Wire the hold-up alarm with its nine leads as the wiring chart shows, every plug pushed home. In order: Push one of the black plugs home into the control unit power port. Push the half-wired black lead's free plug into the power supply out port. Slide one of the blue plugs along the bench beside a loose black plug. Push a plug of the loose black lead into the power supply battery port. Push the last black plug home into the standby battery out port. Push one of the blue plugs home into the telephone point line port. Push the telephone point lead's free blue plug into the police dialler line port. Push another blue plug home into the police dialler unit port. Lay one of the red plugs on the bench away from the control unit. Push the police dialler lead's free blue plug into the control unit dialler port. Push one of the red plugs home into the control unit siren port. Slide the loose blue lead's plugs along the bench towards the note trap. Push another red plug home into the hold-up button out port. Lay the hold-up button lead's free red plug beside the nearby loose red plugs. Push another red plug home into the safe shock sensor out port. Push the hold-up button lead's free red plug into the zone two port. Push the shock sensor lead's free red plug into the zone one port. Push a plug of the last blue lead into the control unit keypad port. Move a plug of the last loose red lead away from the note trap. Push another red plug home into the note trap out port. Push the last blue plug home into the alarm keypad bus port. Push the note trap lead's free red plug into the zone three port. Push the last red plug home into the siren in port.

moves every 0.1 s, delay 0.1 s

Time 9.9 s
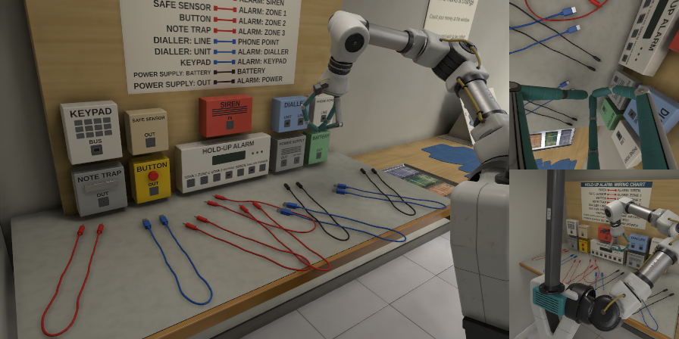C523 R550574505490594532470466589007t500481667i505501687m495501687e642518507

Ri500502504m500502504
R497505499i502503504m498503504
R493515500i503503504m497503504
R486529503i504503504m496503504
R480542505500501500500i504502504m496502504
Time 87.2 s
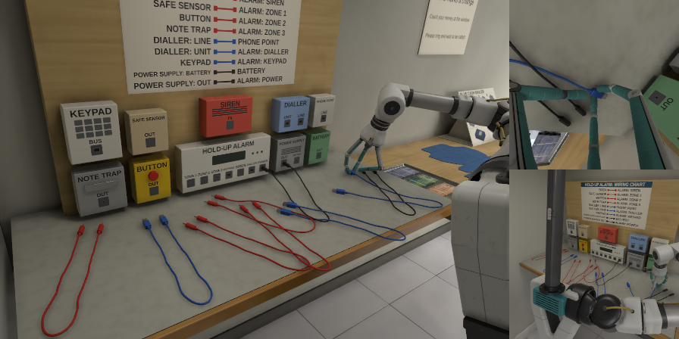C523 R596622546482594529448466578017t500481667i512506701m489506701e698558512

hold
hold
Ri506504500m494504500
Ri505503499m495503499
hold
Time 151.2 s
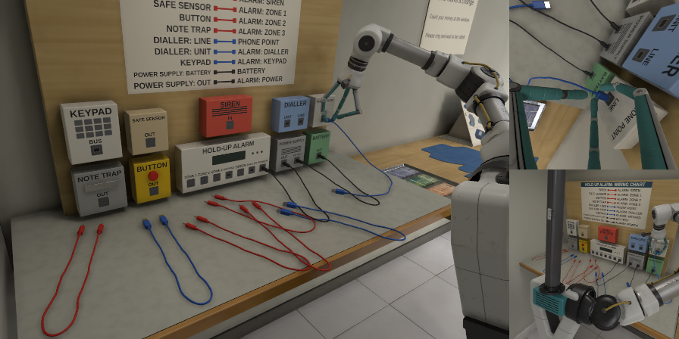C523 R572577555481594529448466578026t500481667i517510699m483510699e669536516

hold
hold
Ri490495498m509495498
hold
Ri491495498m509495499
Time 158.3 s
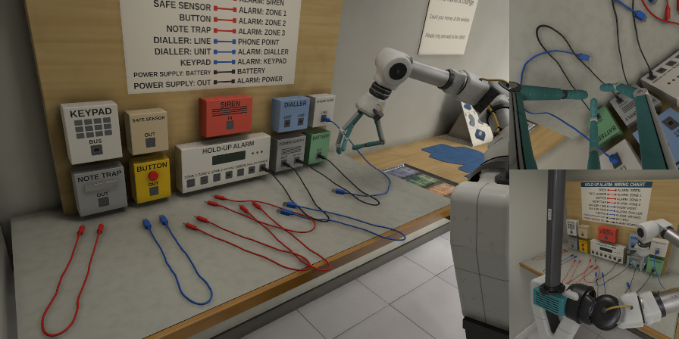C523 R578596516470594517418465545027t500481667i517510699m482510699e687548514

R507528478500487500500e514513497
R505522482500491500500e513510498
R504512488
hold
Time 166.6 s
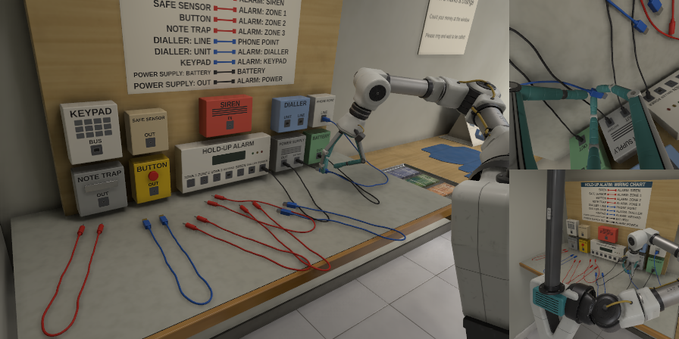C523 R562603517470594517418466546017t500481667i511505701m488506701e671544518

R484446531500524500500e476471493
R485447531501524500500
R485449530501524500500
R485456528501523500500
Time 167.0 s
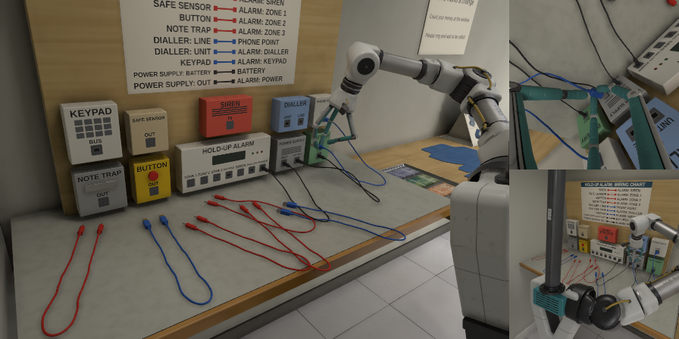C523 R558587528476594524433466566017t500481667i511505701m488506701e663535516

R484463524501522500500
R485474521501516500500
R487484519
R491492513
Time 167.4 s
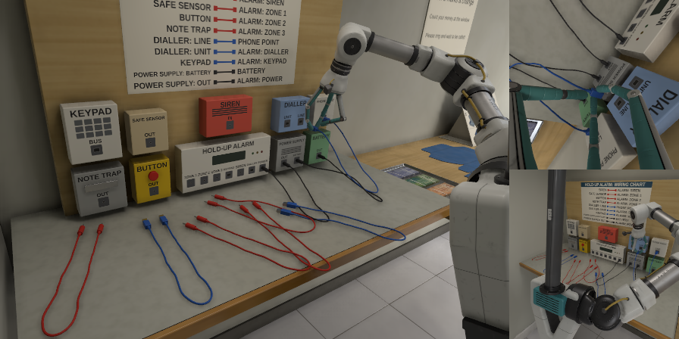C523 R553577536482594528447466578017t500481667i511505701m488506701e654529514

hold
hold
hold
hold
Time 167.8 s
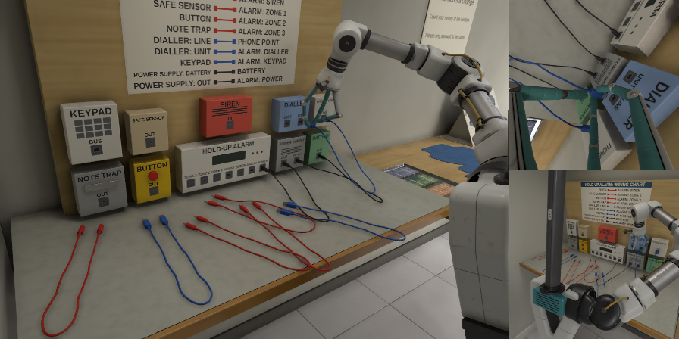C523 R552577538482594529448466578017t500481667i511505701m488506701e653529514

hold
R494498504498503499500
R488497508496506498500
R486497510496506497500
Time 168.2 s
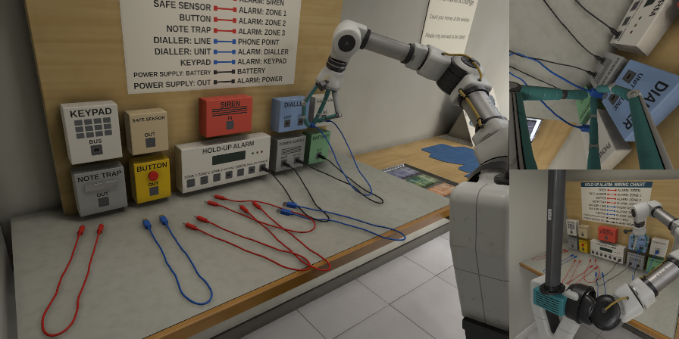C523 R551576540483595528450468580017t500481667i511505701m488506701e650529514

R489498507498504498500
R494497504
R497497503
R496498504
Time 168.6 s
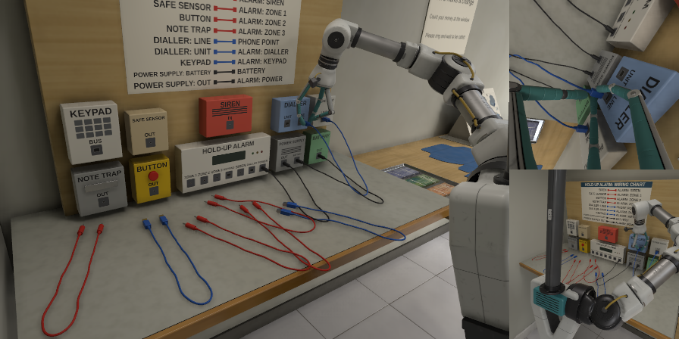C523 R549576542486595526452470583017t500481667i511505701m488506701e646528514

R495498504
R495498504
R495498504
R495499505
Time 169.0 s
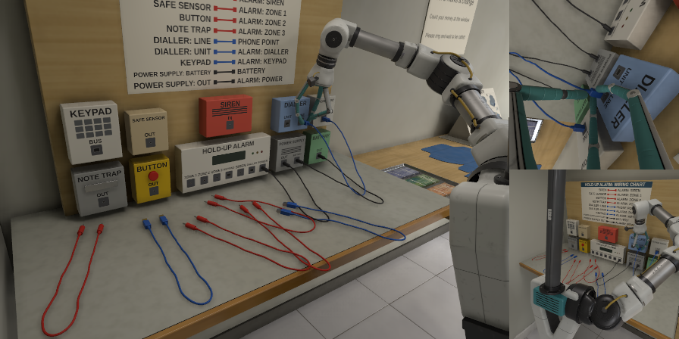C523 R547576544486595526452470583016t500481667i510503701m487504701e644529514

R495499505
hold
Re499500500
R498499501
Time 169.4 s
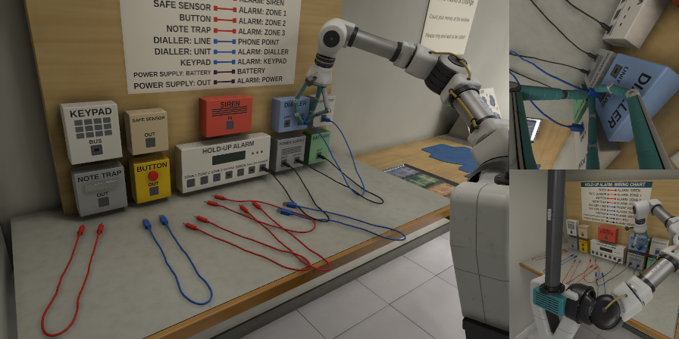C523 R547576545486596526452470583015t500481667i509501700m487502701e643529514

hold
hold
hold
R501499498
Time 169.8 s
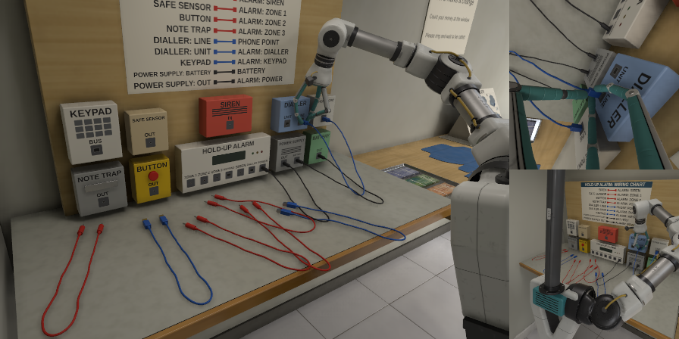C523 R546576545486596526452470583015t500481667i509501700m487502701e643528514

R502500495
R503500495
hold
R501499497
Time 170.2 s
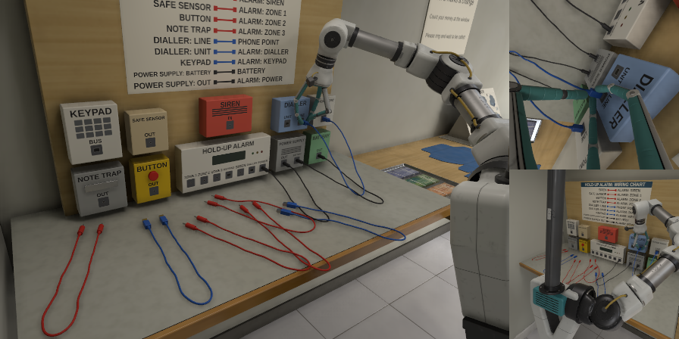C523 R547576544486595526452470582016t500481667i510504701m487505701e644528514

hold
hold
Ri506503500m493504500
Ri505502499m494503499
Ri505502499
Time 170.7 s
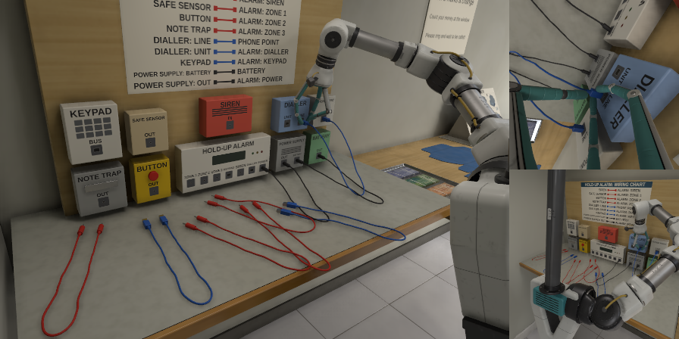C523 R547576544485595526452470582022t500481667i513506700m483508701e644528514

Ri505503500m497502500
Ri503503500m500501500
Rm501501500
Rm502501499
hold
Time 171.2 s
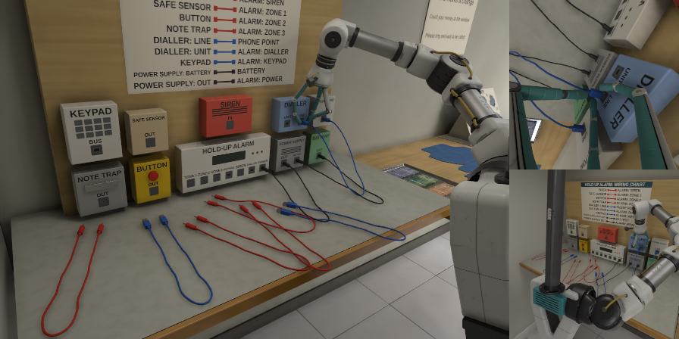C523 R547576544485595526452470582026t500481667i517510700m483510700e644528514

Ri500501500
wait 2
R506500492502496501500
R511502487504494502500
R511502487504494503500
R507500491502496502500
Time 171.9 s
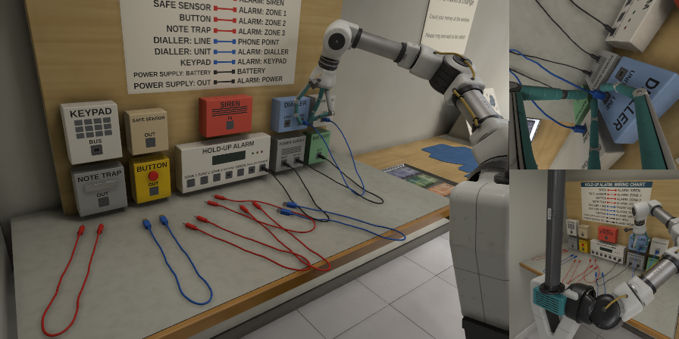C523 R549577541483594529449467579026t500481667i517510700m483510700e649529514

R502500495
hold
R500499498
hold
Ri490494498m510494498
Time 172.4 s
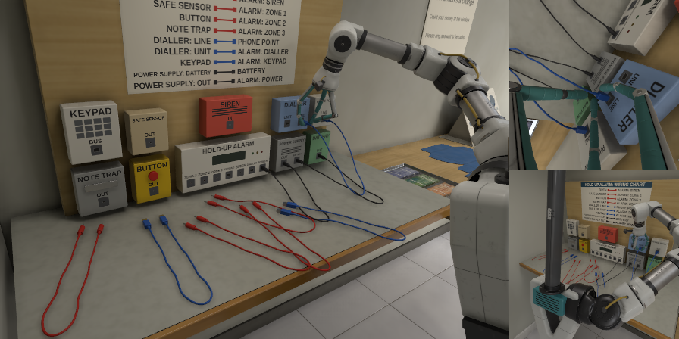C523 R550577540481594528448466578026t500481667i517510700m483510700e650529515

hold
Ri490494498m509494498
Ri489495497m510495497
Ri488496496m511497497
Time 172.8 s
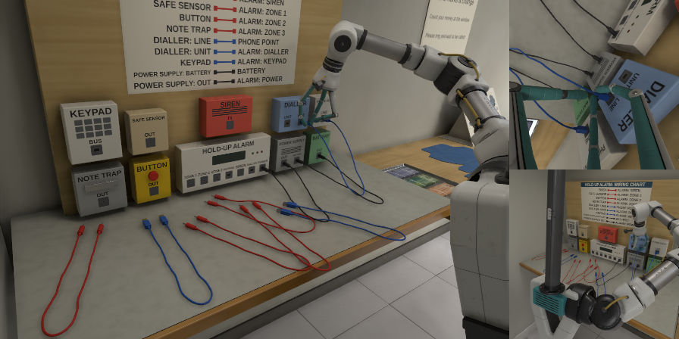C523 R550577541481594528448466578012t500481667i508504698m491504698e650529515

Ri486496495m512497497
Ri486497494m513499496
Ri485498494m515499495
Rm516500494
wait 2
R499498500
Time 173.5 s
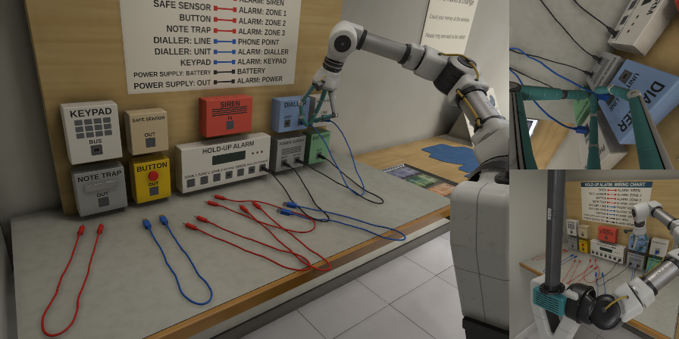C523 R550577541482594528448466578010t500481667i507503698m493503698e650529515

R498497503
R495497506
R493496509
R491497511i493500499m512502496
R490497513i494503500m511505497
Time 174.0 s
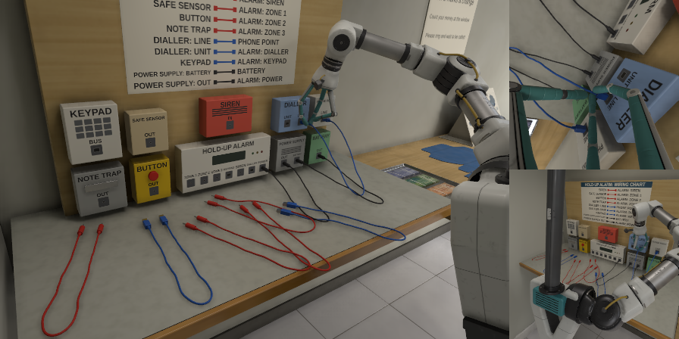C523 R549576542482594528448467578010t500481667i507497696m493497696e648529515

R489497513i497507501m510510499
R489497512i497511502m507513501
R490499511i493508500m512511499
R491500511m509510499
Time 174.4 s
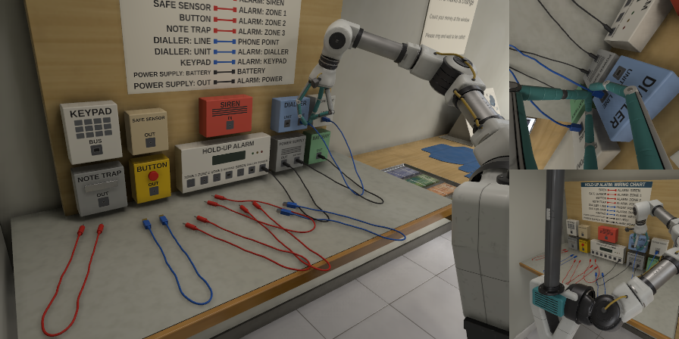C523 R547576544482595527447467578019t500481667i509489695m494488694e646529514

R494500510
R496499509
R497498507
R497497506
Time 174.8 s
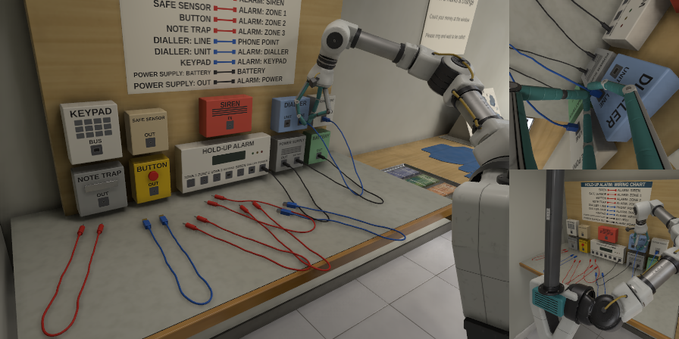C523 R546576546482594527447467578022t500481667i509485694m494485693e645530515

R496498505
R496499503
R501500497e506497499
R506501491e511498500
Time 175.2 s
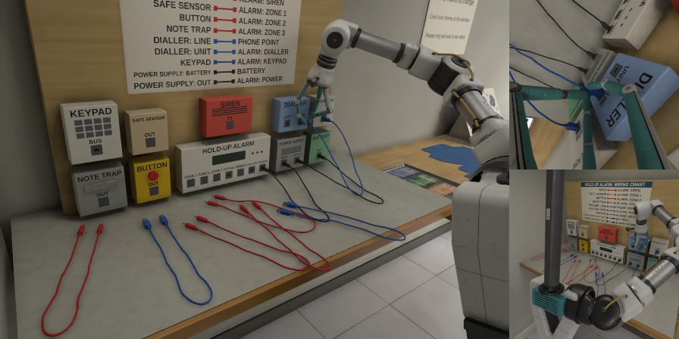C523 R546576546482594528447467578022t500481667i509485694m494485693e646530515

R509501486
R510501485i492509500
R508500487i490502498m510502497
R505499490i491498497
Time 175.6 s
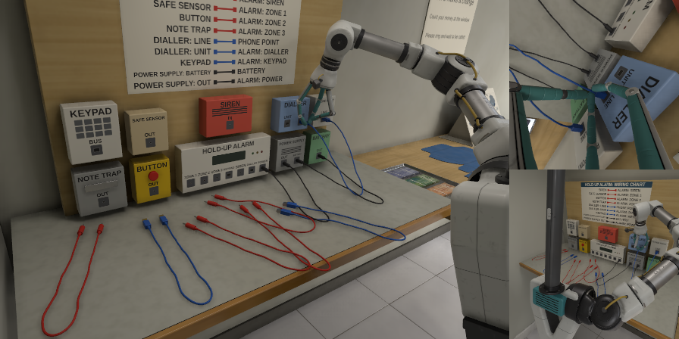C523 R549577543481594529448466578010t500481667i509499698m494500696e650529514

Ri491497497m509498497
R502498495i492499497m508500497
Ri490500497m510501497
hold
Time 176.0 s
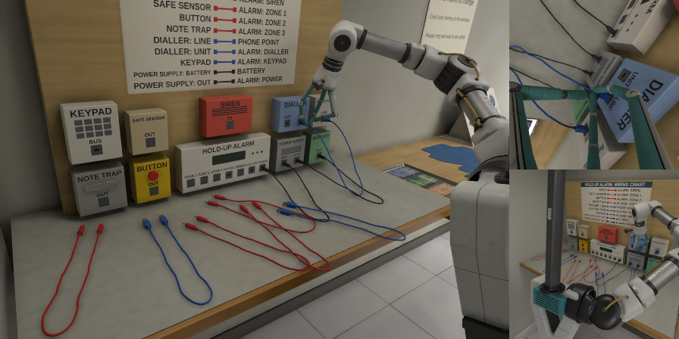C523 R550577541481594529448466578008t500481667i508501698m496501696e650529514

hold
hold
Ri505503499m495503499
hold
Ri505502498m495502498
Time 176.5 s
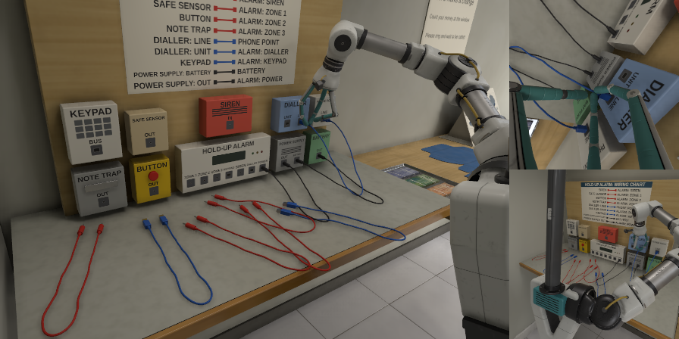C523 R550577541482594528448466578011t500481667i509503698m494503695e650529514

Ri508505501m491504501
Ri506505502m491505503
Rm494504503
Rm498502503
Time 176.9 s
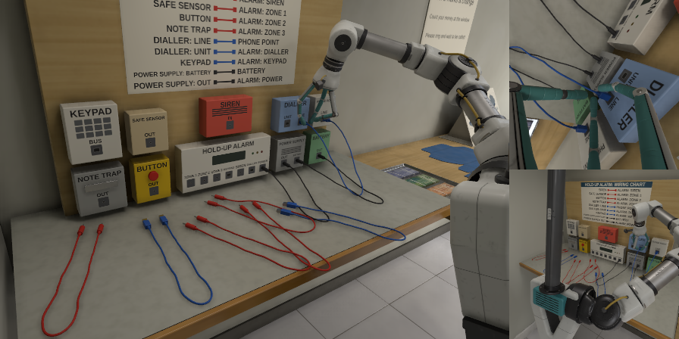C523 R550577541481594528448466578025t500481667i517509699m484508697e650529514

hold
Rm500501501
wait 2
R503488491500499500500
R504479480500497500500
R502478461500493500500
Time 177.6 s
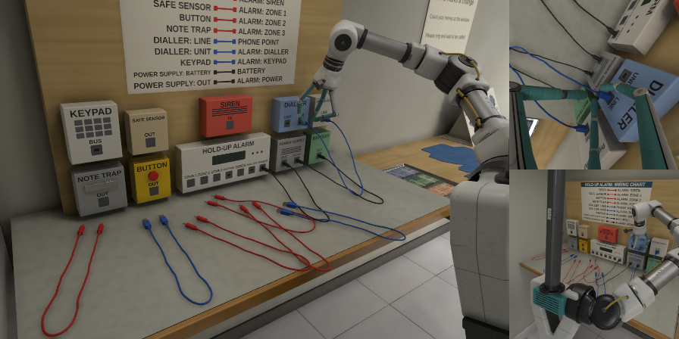C523 R550574539481594528447466578026t500481667i518509699m483510699e651528514

R498487444500489500500
R493505435500486500500e500498499
R490519433500484500500e497502501
R490533437500483500500e495508504
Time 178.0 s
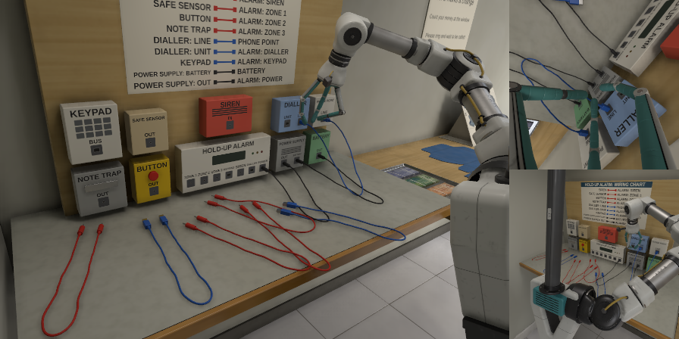C523 R548574521477594526437466570026t500481667i518510699m483510699e651526513

R489542441500483500500e492512506
R488547444500483499500e488514507
R488548444499483500500e485514506
R488546446499483500500
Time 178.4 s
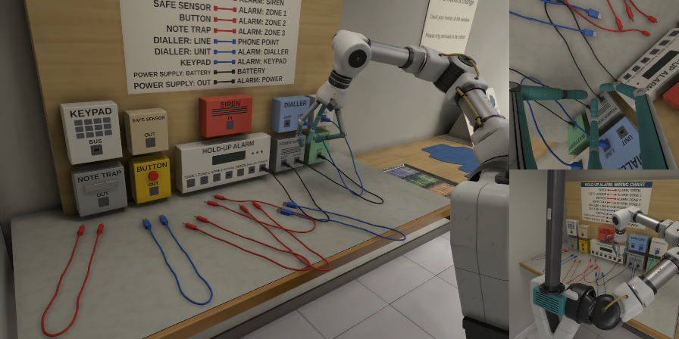C523 R543588502473594522425466556026t500481667i518510699m483510699e647529514

R489544449499483500500
R491538456499483500500
R492532462500483500500
R493525470500487500500
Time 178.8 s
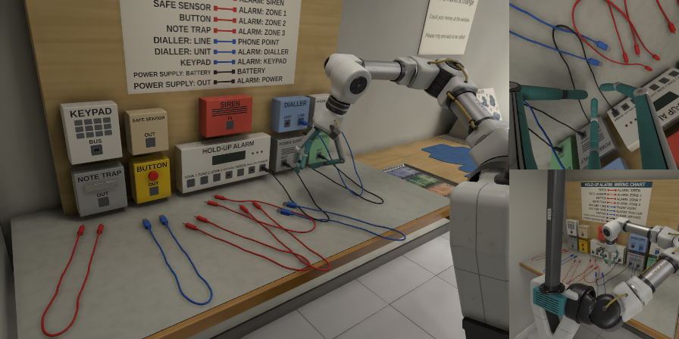C523 R539601487470594516416466542026t500481667i518510699m483510699e641533516

R495519476500491500500
R497511485
R499505491
hold
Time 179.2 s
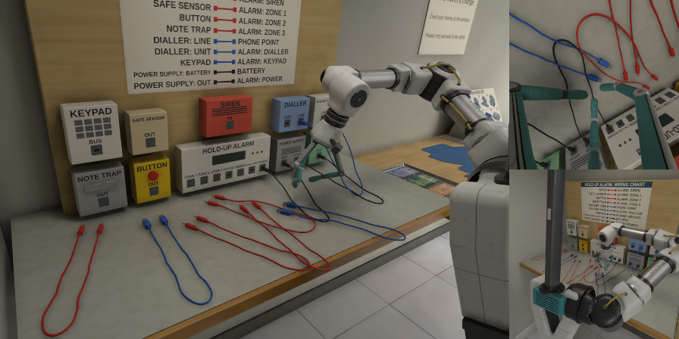C523 R538606481469594514413466535026t500481667i518510699m483510699e637534516

hold
hold
R495512497500498500500
R490525496500497500500e490510503
R489537496500496500500
